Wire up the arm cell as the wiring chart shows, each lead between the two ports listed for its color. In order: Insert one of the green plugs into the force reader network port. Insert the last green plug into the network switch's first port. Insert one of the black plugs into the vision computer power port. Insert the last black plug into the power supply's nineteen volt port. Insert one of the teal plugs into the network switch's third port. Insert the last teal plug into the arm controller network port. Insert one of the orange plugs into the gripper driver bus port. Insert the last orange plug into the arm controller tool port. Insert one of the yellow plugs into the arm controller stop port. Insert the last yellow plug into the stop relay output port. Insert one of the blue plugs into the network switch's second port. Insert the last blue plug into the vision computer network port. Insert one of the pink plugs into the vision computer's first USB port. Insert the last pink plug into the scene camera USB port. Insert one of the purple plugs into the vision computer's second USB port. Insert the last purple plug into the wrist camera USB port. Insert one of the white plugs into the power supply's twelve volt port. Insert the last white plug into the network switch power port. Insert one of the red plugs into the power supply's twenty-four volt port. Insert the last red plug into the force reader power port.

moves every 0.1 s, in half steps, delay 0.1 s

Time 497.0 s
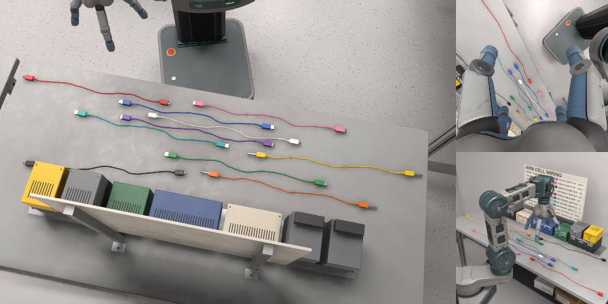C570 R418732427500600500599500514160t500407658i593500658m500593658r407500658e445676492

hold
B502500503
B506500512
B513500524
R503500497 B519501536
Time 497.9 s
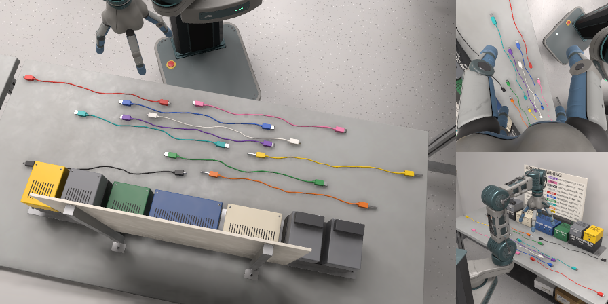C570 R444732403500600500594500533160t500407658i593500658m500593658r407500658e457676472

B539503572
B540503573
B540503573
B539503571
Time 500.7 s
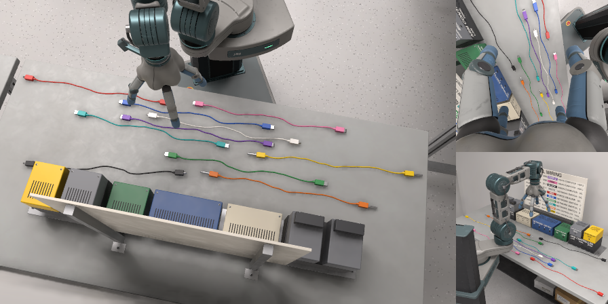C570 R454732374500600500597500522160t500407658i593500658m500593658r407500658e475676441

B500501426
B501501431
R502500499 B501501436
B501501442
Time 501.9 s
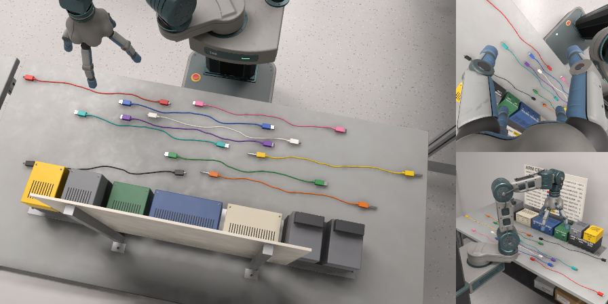C570 R417732399500600500599500483160t500407658i593500658m500593658r407500658e461676453

hold
R500500500 B500500500
R501502497500502500500
R503504493500506500500
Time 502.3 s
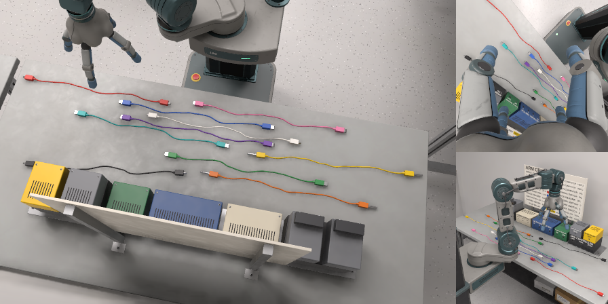C570 R417732399500600500598500482160t500407658i593500658m500593658r407500658e461676453

R506506488502512499500
R510510483501518497500
R513514476501524497500e493500490
R517516471502532496500e491500487
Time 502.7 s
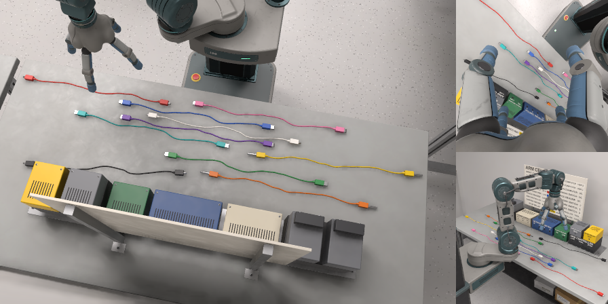C570 R419734396502600501595499470160t500407658i593500658m500593658r407500658e461676451

R520522466502538496500e493500483
R526526460503542498500e495500479
R529530458505548497500e496500473
R534532457506552498500e497500471
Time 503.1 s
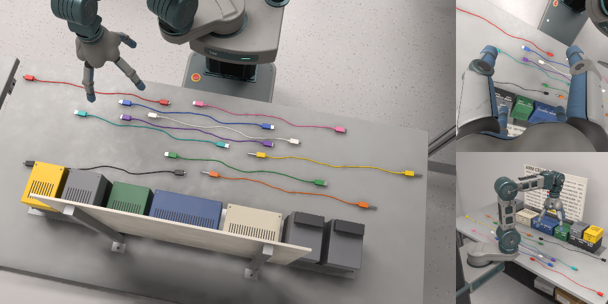C570 R424740387505600503580498441160t500407658i593500658m500593658r407500658e460676446

R535536456507556500500e497502468
R541538454508562502500e499502464
R544542455509566503500e502502460
R548544457512570506500e505502458
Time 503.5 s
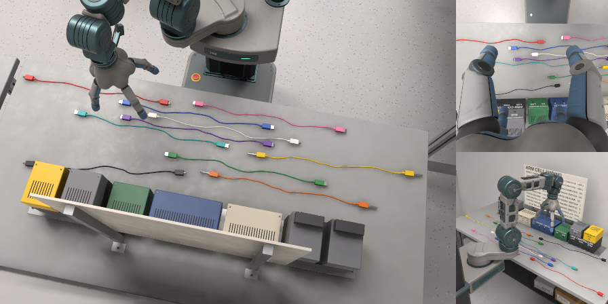C570 R433748378506600507545504411160t500407658i593500658m500593658r407500658e459676438

R552546459511572509500e508502455
R553548461512574514500e513504455
R554548465511576516500e516504453
R554548470509576520500e521506454
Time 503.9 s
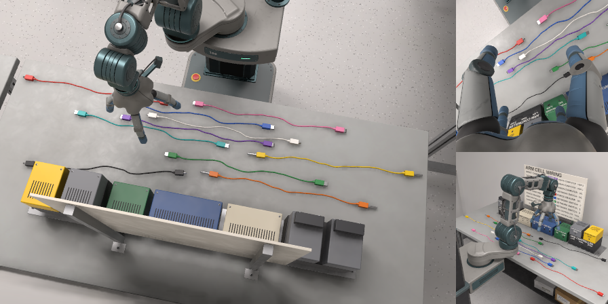C570 R444759370502599514489515402160t500407658i593500658m500593658r407500658e462677428

R555548477510578525500e526506453
R554548480508578529500e529506453
R552546484503576532500e534506454
R550544487499574537500e538508457
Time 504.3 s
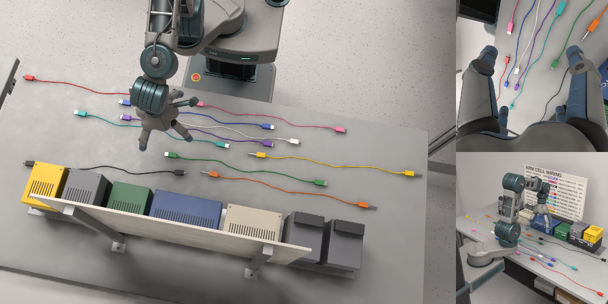C570 R455769365492597522434511426160t500407658i593500658m500593658r407500658e468678417

R548540491496572539500e542510459
R543538495491570540500e544510462
R538534498488568542500e547510465
R533528499482564544500e549510466
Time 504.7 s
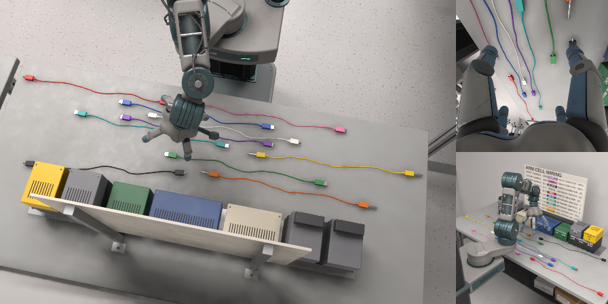C570 R464777364475593526406483471160t500407658i593500658m500593658r407500658e478681408

R530522498477558545500e551510472
R529518500475552541500
R526514499471548539500
R523510498468544539500
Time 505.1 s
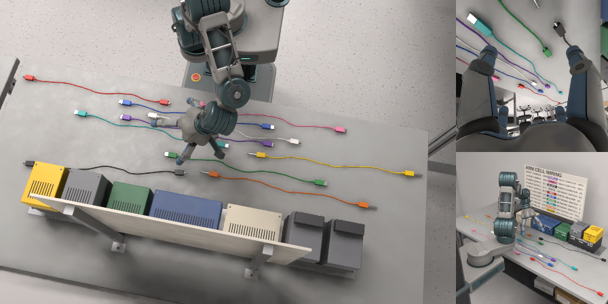C570 R470781364456587523414452516160t500407658i593500658m500593658r407500658e489683402

R520506498467540537500
R518504497467536533500
R516502499469530529500
R513498498469524526500
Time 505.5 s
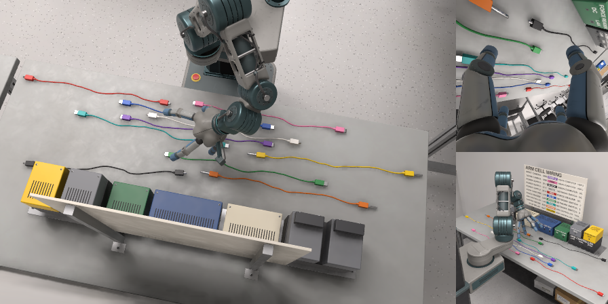C570 R473782363441579517437441551160t500407658i593500658m500593658r407500658e499685399

R512496496470520523500
R510496498474518518500
R509498499479514515500
R508498497482510513500
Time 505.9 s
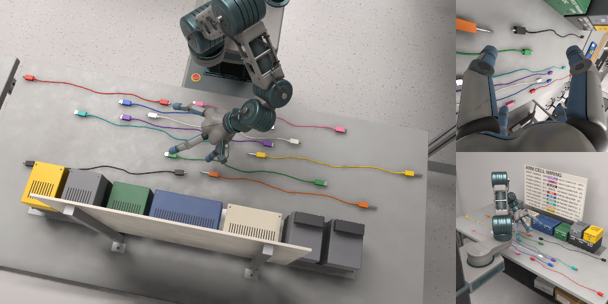C570 R475781362432572511454446570160t500407658i593500658m500593658r407500658e506686398

R506496498485506510500
R504498499492504506500e504506502
R500498500497502502500
hold
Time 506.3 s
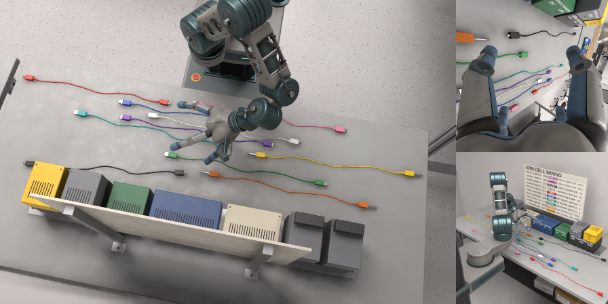C570 R476781362428569508459449576160t500407658i593500658m500593658r407500658e508688398

hold
hold
hold
R498502494t500512500i488500500m500488500r512500500
R496502491
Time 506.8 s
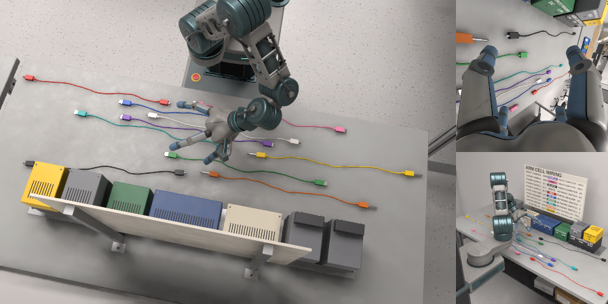C570 R476781362428569508459449576160t500407658i593500658m500593658r407500658e508688398

R493504486t500511499i489500499m500489499r511500499
R489508484t500510499i490500499m500490499r510500499
R487512482t500512500i489500500m500489500r511500500
R487516482t500513500i488500500m500488500r512500500
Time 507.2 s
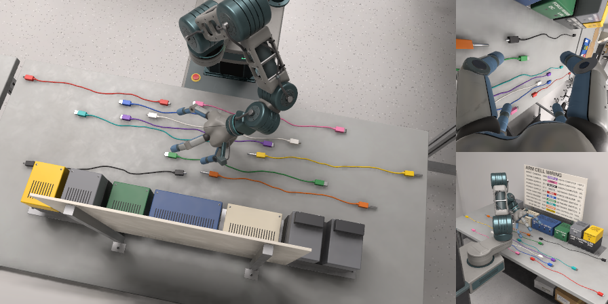C570 R474782359428569508459449576135t500424657i578500657m500578657r422500657e508689395

R483520483t500513500i488500500m500488500r512500500
R483524483t500512500i488500500m500488500r512500500
R485528486499500498500t500512500i488500500m500488500r512500500
R485530489t500512500i488500500m500488500r512500500
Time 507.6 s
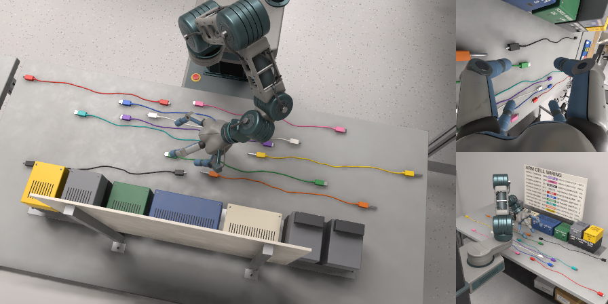C570 R471787355428569508459449575105t500440657i563500658m500563658r437500658e507693391

R484530491t500512500i488500500m500488500r512500500
R485528493t500512500i488500500m500488500r512500500
R491524497t500512500i488500500m500488500r512500500
R494520499t500512500i488500500m500488500r512500500
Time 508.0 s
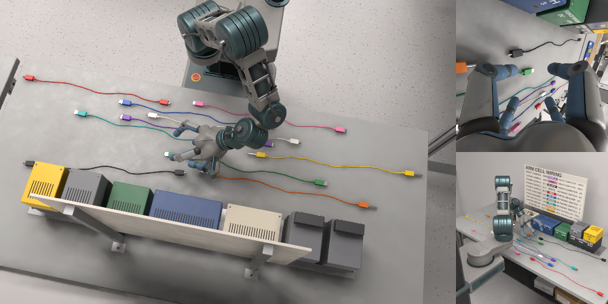C570 R468793353429570508459449576075t500455657i549500658m500549658r451500658e507696387

R496512501t500512500i488500500m500488500r512500500
R497508499t500507500i487500500m500487500r513500500
R497504499t500505500i489500500m500489500r511500500
Rt500503500i494500500m500494500r506500500
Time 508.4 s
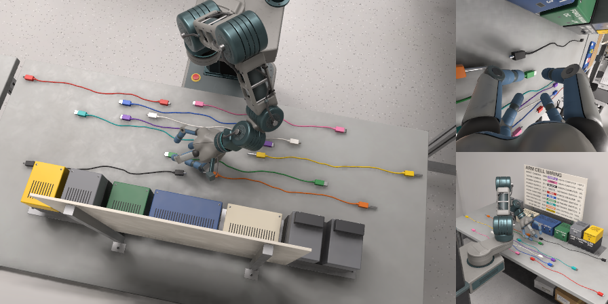C570 R467796353429570508459449576048t500468657i535500658m500535658r465500658e507697387

Rt500503499i496500498m500496498r504500498
Rt500511496i486500494m500486494r514500494
R498500501t500501500i499500500m500499500r501500500
R491504501
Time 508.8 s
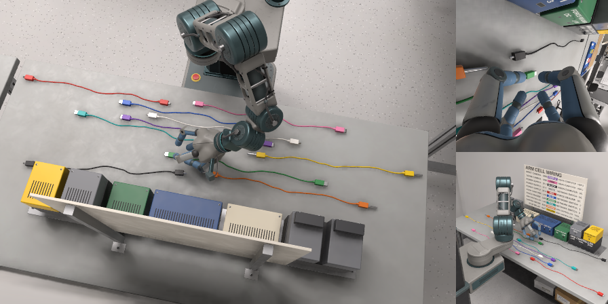C570 R467796353429570508459449576030t500475655i525500655m500525655r475500655e507697387

R480508502t500495502
R470514502
R464518501
R468520503
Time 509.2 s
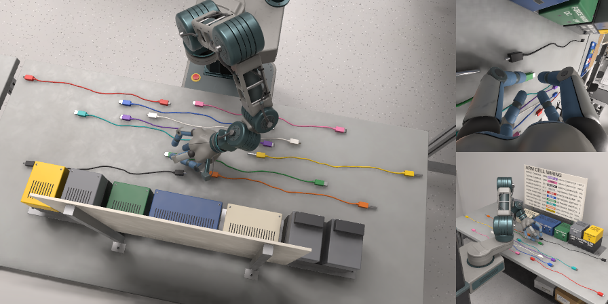C570 R462798353429570508459449576039t500471657i529500657m500529657r471500657e503698385

R477522502
R487518502
R493514500
hold
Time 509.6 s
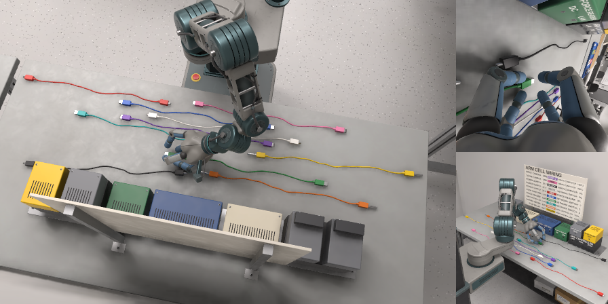C570 R457802354429570508459449576039t500471657i529500657m500529657r471500657e502700383

R500504500
Rt500503501i495500500m500495500r503500501
Rr503500501
Rt500504501r503500501
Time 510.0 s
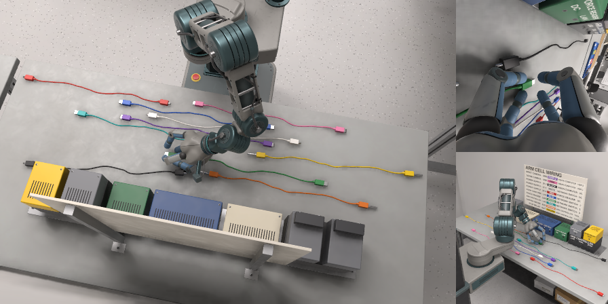C570 R457803353429570508459449576033t500475657i526500657m500526657r474500657e502700383

Rt500505500i495500500m500495500r504500500
Rt500501500i499500500m500499500r501500500
Rt500508496i488500495m500488495r512500495
Rt500513493i481500490m500481490r520500490
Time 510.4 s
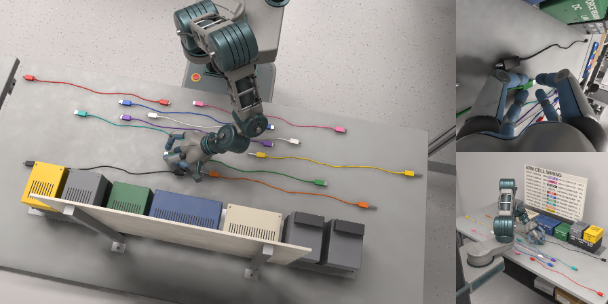C570 R457803354429570508459449576025t500478657i521500657m500521657r477500657e502700383

Rt500513493i481500490m500481490r521500489
hold
Rt500509497i497500499m500497499r515500493
hold
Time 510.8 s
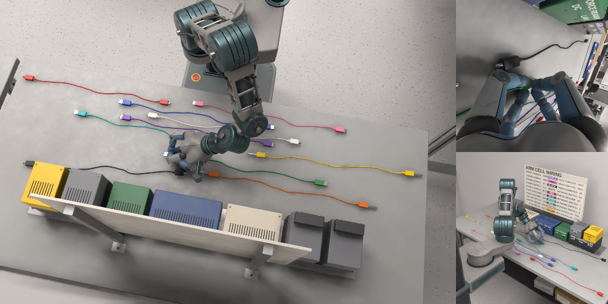C570 R457803353429570508459449576011t500480656i510500651m500510651r479500656e502700383

Rt500509496
Rt500509496
R498498501
R498486501500494500500t500510495i495500497m500495497r517500491
